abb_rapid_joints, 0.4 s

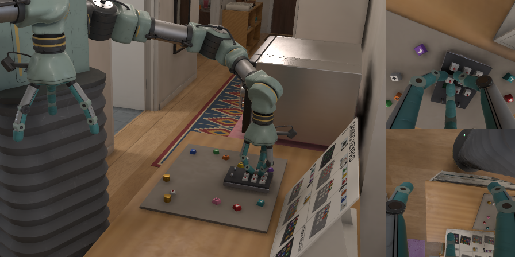R joints 109 39 -89 130 -106 111 146, 353 -144 320, 0 0 -100, 0 100 0, 142, tips 0 -82 147, 71 41 147, -71 41 147. L joints 65 63 -83 87 -126 87 -16, 475 443 45, 0 0 -100, 96 -27 0, 15, tips 0 15 147, 13 -7 146, -14 -8 146. Torso joints 502. Base. Camera 1136 -648 690, -59 71 -38, 76 65 4
T_ROB_R: MoveAbsJ [108.6,39.0,-88.6,130.2,-106.4,110.5,145.7], vmax, fine, tool0;
T_ROB_R: g_MoveTo 142.1;
T_ROB_R: Set_thumb [0.0,-81.8,146.7];
T_ROB_R: Set_index [70.7,40.7,146.7];
T_ROB_R: Set_middle [-70.7,40.7,146.7];
T_ROB_L: MoveAbsJ [64.8,62.6,-83.3,86.5,-126.2,87.3,-16.4], vmax, fine, tool0;
T_ROB_L: g_MoveTo 14.6;
T_ROB_L: Set_thumb [0.0,14.9,146.6];
T_ROB_L: Set_index [12.9,-7.1,146.1];
T_ROB_L: Set_middle [-14.2,-7.8,145.7];
Set_torso [502.3];
Set_base [0.0,0.0,0.0];

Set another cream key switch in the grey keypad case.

T_ROB_L: MoveAbsJ [64.5,62.4,-83.2,86.1,-126.1,87.0,-16.5], vmax, fine, tool0;
T_ROB_L: g_MoveTo 0.5;
T_ROB_L: Set_thumb [0.0,14.3,145.9];
T_ROB_L: Set_index [12.4,-6.7,145.6];
T_ROB_L: Set_middle [-13.6,-7.1,145.4];
Set_base [0.1,0.2,0.0];
